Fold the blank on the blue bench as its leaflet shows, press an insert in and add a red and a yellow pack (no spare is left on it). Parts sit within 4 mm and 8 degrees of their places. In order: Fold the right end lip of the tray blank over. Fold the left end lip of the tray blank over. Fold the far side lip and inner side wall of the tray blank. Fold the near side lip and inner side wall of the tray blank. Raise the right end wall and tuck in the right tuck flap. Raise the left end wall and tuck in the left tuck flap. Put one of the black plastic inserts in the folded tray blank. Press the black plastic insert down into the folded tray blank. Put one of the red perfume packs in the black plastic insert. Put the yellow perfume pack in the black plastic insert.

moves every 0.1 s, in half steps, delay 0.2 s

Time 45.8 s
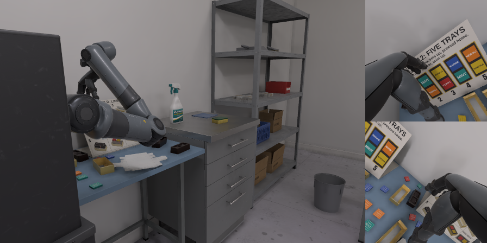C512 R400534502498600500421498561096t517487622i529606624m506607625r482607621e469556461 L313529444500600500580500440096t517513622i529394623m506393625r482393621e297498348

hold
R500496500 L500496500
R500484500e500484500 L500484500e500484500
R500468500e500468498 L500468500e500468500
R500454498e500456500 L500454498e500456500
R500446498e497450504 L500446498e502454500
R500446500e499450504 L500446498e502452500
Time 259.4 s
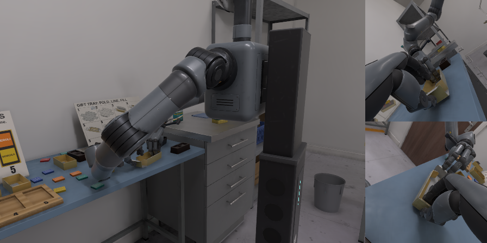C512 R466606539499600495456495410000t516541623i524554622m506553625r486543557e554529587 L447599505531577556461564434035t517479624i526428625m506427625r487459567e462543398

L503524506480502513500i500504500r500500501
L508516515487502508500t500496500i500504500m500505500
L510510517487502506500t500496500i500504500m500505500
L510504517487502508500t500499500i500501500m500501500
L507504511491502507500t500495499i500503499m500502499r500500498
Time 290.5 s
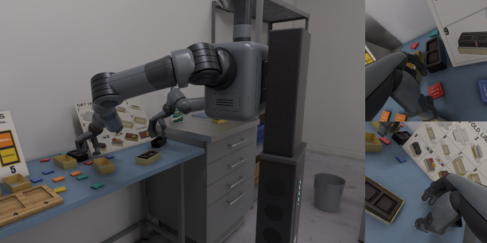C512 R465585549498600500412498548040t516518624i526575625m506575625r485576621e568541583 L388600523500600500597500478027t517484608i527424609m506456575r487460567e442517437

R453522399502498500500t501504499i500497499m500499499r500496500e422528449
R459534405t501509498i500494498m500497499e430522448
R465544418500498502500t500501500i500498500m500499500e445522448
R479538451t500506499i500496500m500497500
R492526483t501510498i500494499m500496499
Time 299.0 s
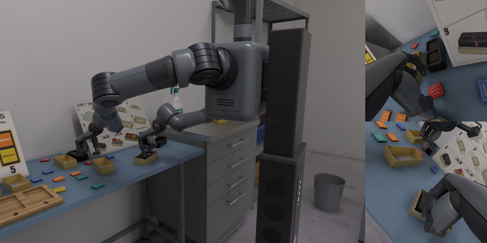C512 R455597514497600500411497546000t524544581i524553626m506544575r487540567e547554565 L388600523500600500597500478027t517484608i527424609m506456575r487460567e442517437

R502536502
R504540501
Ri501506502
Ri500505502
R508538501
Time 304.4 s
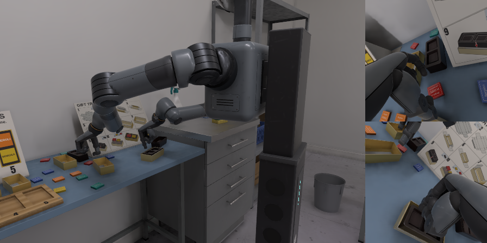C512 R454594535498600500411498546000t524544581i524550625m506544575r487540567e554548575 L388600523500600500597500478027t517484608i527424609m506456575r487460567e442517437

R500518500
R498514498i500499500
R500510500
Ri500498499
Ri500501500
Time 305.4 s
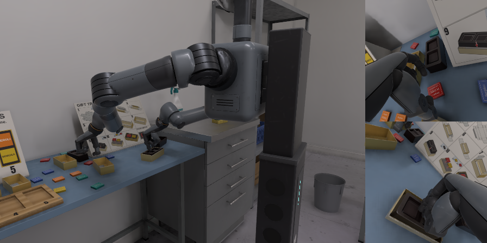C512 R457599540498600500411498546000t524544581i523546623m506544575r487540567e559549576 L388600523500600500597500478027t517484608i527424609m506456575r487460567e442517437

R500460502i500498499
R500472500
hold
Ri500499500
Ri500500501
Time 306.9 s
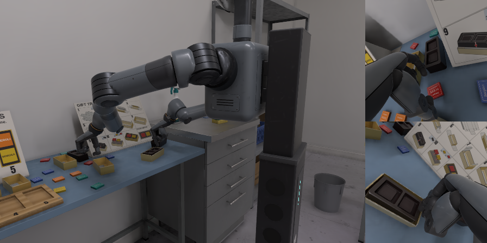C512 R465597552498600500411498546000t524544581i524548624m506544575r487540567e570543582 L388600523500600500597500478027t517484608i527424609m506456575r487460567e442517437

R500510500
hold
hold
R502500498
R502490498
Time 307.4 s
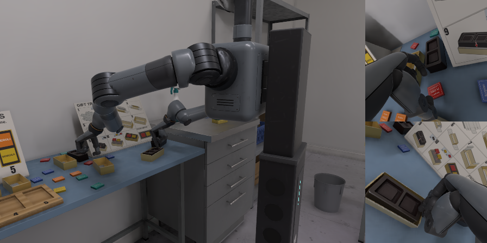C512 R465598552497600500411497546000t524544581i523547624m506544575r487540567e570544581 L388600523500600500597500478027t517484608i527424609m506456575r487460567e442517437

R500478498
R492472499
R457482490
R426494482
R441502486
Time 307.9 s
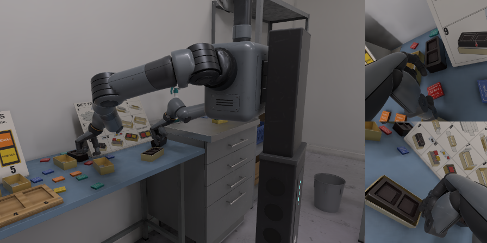C512 R464595552498600500411498546000t524544581i523547624m506544575r487540567e569543582 L388600523500600500597500478027t517484608i527424609m506456575r487460567e442518437

Re480496497
R500498500
R504496501
R506500501
R518504500
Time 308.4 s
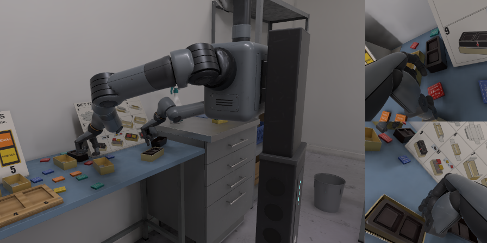C512 R454594550498600500411498546000t524544581i523547624m506544575r487540567e559544579 L388600523500600500597500478027t517484608i527424609m506456575r487460567e442517437

R530504502
R526502502
hold
hold
hold
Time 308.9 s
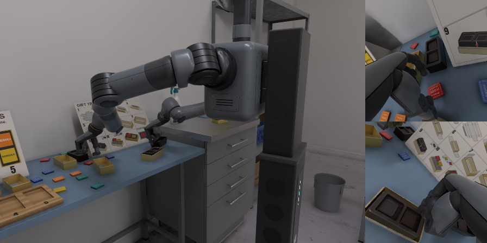C512 R459595550498600500411498546000t524544581i523547624m506544575r487540567e563544580 L388600523500600500597500478027t517484608i527424609m506456575r487460567e442517437

hold
hold
R487492464
R474488426
R468500409e440524464
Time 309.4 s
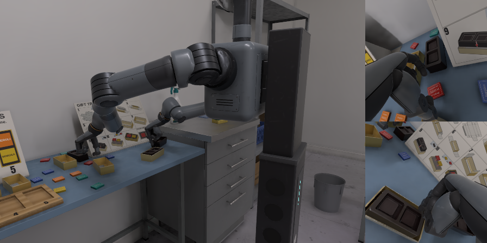C512 R459595550498600500411498546000t524544581i523547624m506544575r487540567e564544580 L388600523500600500597500478027t517484608i527424609m506456575r487460567e442517437

R469516415500500500500e445522460
R481520449
R495518481
R502512500
R502510502
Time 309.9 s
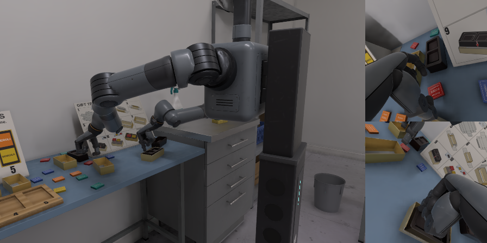C512 R451596531498600500411498546000t524544581i523547624m506544575r487540567e551549572 L388600522500600500597500478027t517484608i527424609m506456575r487460567e442517437

hold
hold
hold
hold
R502516500
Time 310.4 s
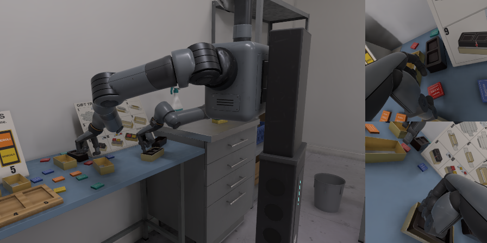C512 R451597531497600500411498546000t524544581i523546624m506544575r487540567e551550571 L388600523500600500597500478027t517484608i527424609m506456575r487460567e442517437

R502524500
R504528501
R504534501i500503501
R504538501
R506540501
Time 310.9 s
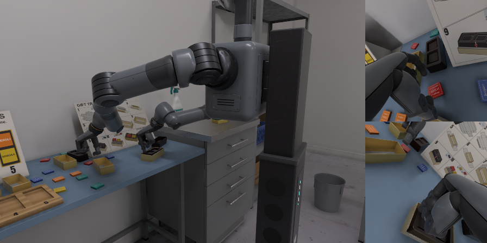C512 R451597531496600500411496546000t524543581i523545623m506544575r487540567e551550571 L388600523500600500597500478027t517484608i527424609m506456575r487460567e442517437

R508542501i500504501
hold
hold
R506532501
R506526501i500505502
R506522501i500506502
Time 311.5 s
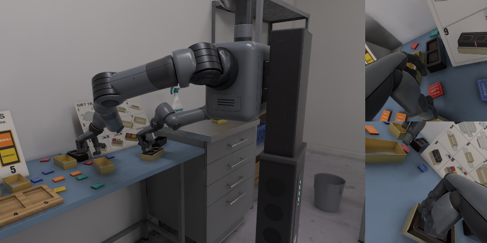C512 R451598531495600500411496546000t523542581i523544623m506544575r487540567e551551571 L389600523500600500597500478027t517484608i527424609m506456575r487460567e442518437

R506516501
R506512501i501506502
R504508503i501507502
hold
R502508502
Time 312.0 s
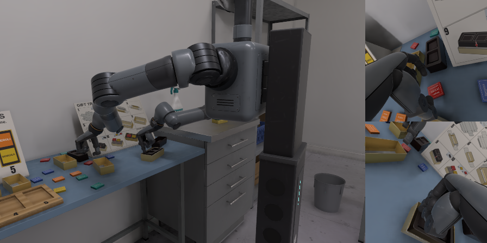C512 R451598531497600500411497546000t524543581i523546624m506544575r487540567e551551571 L388600523500600500597500478027t517484608i527424609m506456575r487460567e442518437

Ri501507502
hold
R502506502
R502500502
R502492502
R502488502
R508490497i500501500e501494508
R526494487i500499500
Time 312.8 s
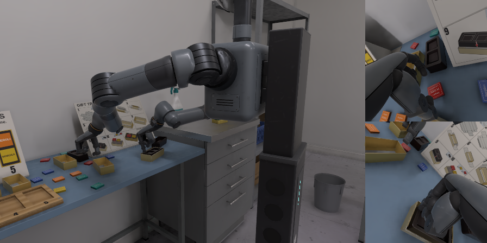C512 R452596531498600500411498546000t524544581i524550625m506544575r487540567e551550571 L388600523500600500597500478027t517484608i527424609m506456575r487460567e442517437

R539500483i500499500
R532506486i500499500
R517512492i500498499
R506516499
R500516500
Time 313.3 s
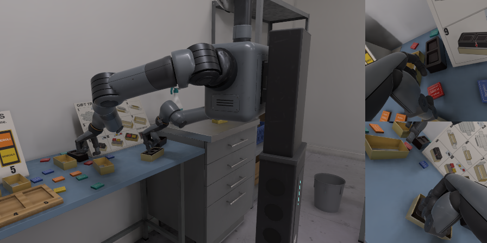C512 R458596528498600500411498546000t524544581i524548624m506544575r487540567e554551572 L388600523500600500597500478027t517484608i527424609m506456575r487460567e442518437

R500510500i500502501
hold
Ri500502501
hold
R500510500i500502501
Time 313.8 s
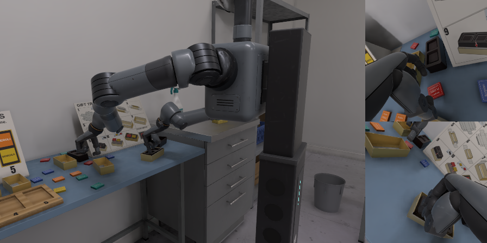C512 R458597528497600500411498546000t524544581i523546623m506544575r487540567e555551572 L388600523500600500597500478027t517484608i527424609m506456575r487460567e442518437

R500516500
R500522500i500503501
R502528500i500504502
R502532500i500505502
R504538501i501506502
R506540501i501508503
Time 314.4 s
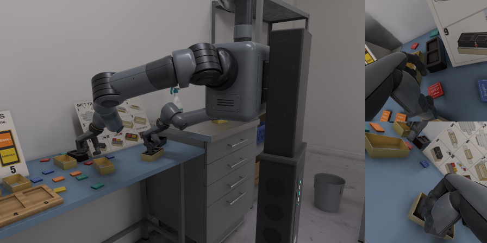C512 R458598528496600500411496546000t524543581i523543622m506544575r487540567e555552572 L389600523500600500597500478027t517484608i527424609m506456575r487460567e442518437

R506540499
hold
Ri501509503
Ri501510503
hold
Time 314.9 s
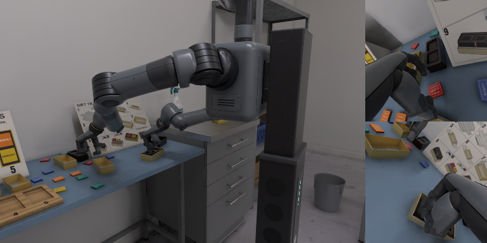C512 R458598528495600500411496546000t523543581i523542622m506544575r487540567e556552572 L389600523500600500597500478027t517484608i527424609m506456575r487460567e442518437

R506534501
R504526501t500502499
R502520500i501511504
R502516500
R502512500i501511504
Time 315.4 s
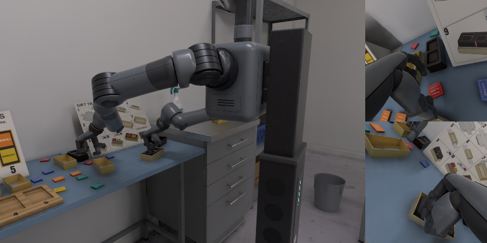C512 R458598528496600499411497546000t523542581i523544623m506544575r487540567e556552572 L388600523500600500597500478027t517484608i527424609m506456575r487460567e442518437

R502510502i501512504
R500510502i501512504e497494504
R500510502
Ri501510503
Ri501512503
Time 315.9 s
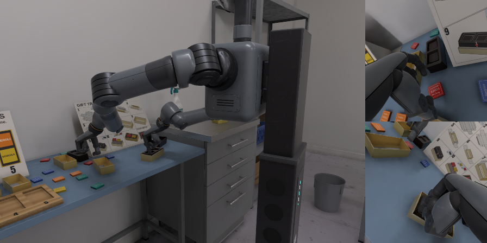C512 R458597528497600500411498546000t523544581i523547624m506544575r487540567e555552572 L388600523500600500597500478027t517484608i527424609m506456575r487460567e442518437

hold
R500518502i501513504
R499524504i501508503
R500530502
R502538502i501513503
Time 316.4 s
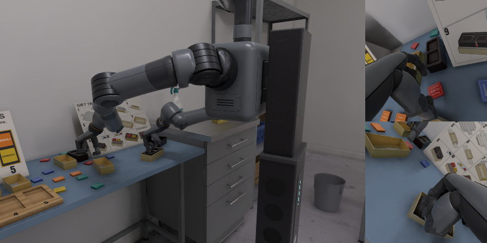C512 R458597528497600500411497546000t523544580i524548623m506544575r487540567e555551572 L388600523500600500597500478027t517484608i527424609m506456575r487460567e442517437

R504542503i501512503
R506544503i501514504
R506544501i501515505
R508544501i501509504
Ri501508504
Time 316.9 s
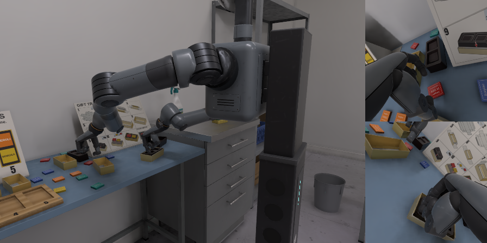C512 R457598528495600500411496546000t523544580i523545621m506544575r487540567e555552572 L388600523500600500597500478027t517484608i527424609m506456575r487460567e442517437

Ri501507504
R510544499i500506504
hold
Ri500506503
Ri500504502
Ri500503502
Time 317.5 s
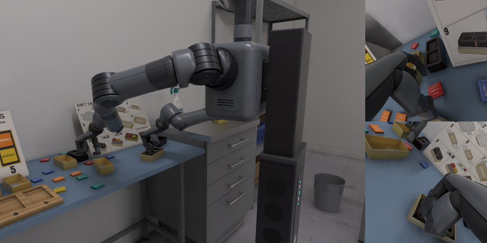C512 R457598528495600499411496546000t523544580i523541620m506544575r487540567e555552572 L388600523500600500597500478027t517484608i527424609m506456575r487460567e442518437

R512540500
R512532498
R512526500i500504502
R508520499i500505502
R506514501i500505502
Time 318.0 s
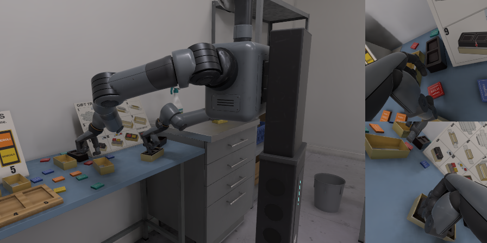C512 R457598528496600499411496546000t523543581i523540621m506544575r487540567e555552572 L388600523500600500597500478027t517484608i527424609m506456575r487460567e442518437

R506508501i500505502
R506506501
hold
hold
hold
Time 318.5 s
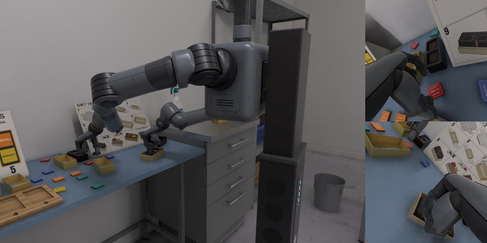C512 R458598528497600500411498546000t523544581i523543622m506544575r487540567e555552572 L388600523500600500597500478027t517484608i527424609m506456575r487460567e442518437

R502500502
R502492502i500502501
R500482502
R501472504i500502501
R512456528i500501500e513476526
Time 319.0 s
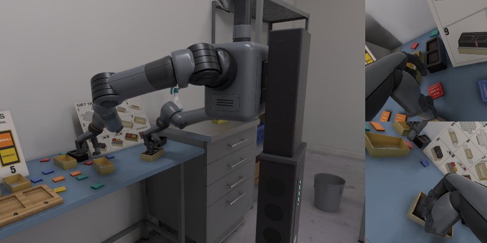C512 R459597528498600500411498546000t523544581i523546623m506544575r487540567e555552572 L388600523500600500597500478027t517484608i527424609m506456575r487460567e442517437

R525442556
R536446576
R543460585i500499500
R545466587i500498500
R545470587i500499500e573446538
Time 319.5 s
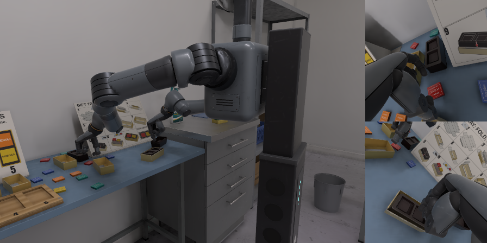C512 R463585539498600500411498546000t523544580i523547623m506544575r487540567e562545579 L388600523500600500597500478027t517484608i527424609m506456575r487460567e442517437

R542474591i500501500
R542478591
R546480591
R548480593
R546480591
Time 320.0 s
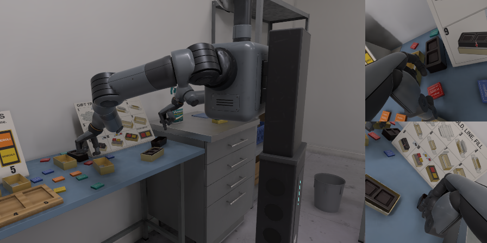C512 R475578562498600500411498546000t523543581i523547624m506544575r487540567e582532588 L388600523500600500597500478027t517484608i527424609m506456575r487460567e442517437

R543482585e558422504
R527490554
hold
R500500502
hold
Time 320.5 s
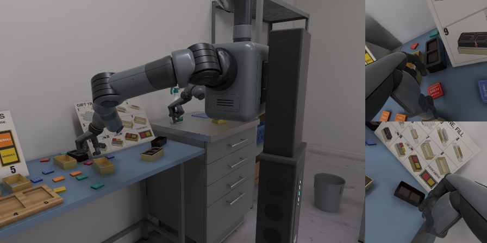C512 R487573584498600500411498546000t523543581i523547624m506544575r487540567e599514590 L388600523500600500597500478027t517484608i527424609m506456575r487460567e442518437

L500500500500502500500t500501500i500498500
L500498500500516502500
L500496500499530504500t500501500
L500496498499536504500
L500496498499538504500e494482483
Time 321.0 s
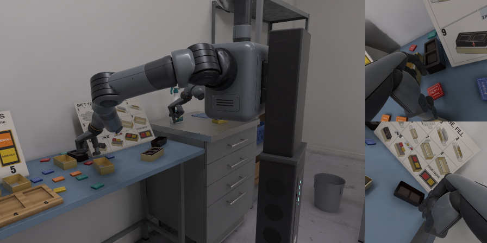C512 R486573584498600500411498546000t523543581i523547624m506544575r487540567e599514590 L388600523500600500596500473029t517484608i527422609m506456575r487460567e442517436

L500496500497538504500
L500494502497538506500
L498496502499538506500
L496498499499538504500
Ri500501501 L496500499499538504500
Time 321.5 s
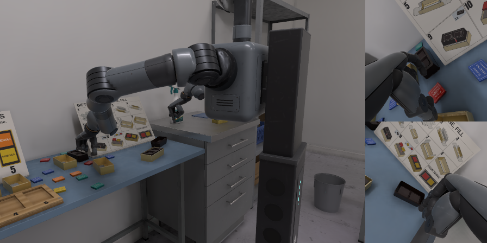C512 R486573584498600500411498546000t523543581i523547624m506544575r487540567e599514590 L388599523494600498579504439029t517485608i527422609m506456575r487460567e441514431

L498502500499536504500
Ri500501500 L500504502497536504500
Ri500499500 L500504502497538504500
L500506502497538504500e496464528
L500506500499536504500
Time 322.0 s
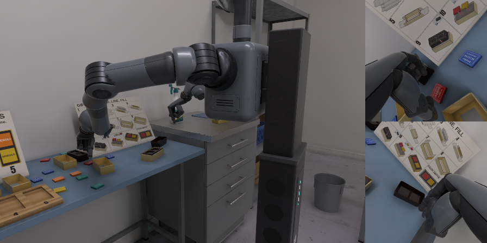C512 R486573584498600500411498546000t523544581i524548624m506544575r487540567e599514590 L388599522490599500552505415029t517485608i527422609m506456575r487460567e440510431

L502504500499532504500
L502504500498526502500
L498500500497522504500e514440589
L490494499499524506500
L501506494497532504500e506506531
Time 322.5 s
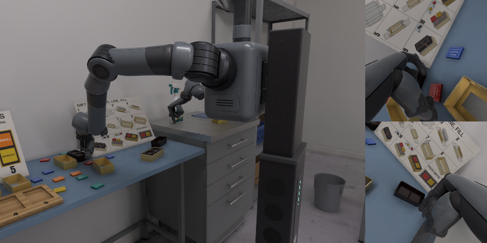C512 R486573584498600500411498546000t523544580i523547624m506544575r487540567e599514590 L388601523487599502525506403029t517485608i527422609m506456575r487460567e440497444

L500504498497536504500
L503508496497538504500
L502506498497538504500
R502500500 L500506498497538504500
L502504498498526502500
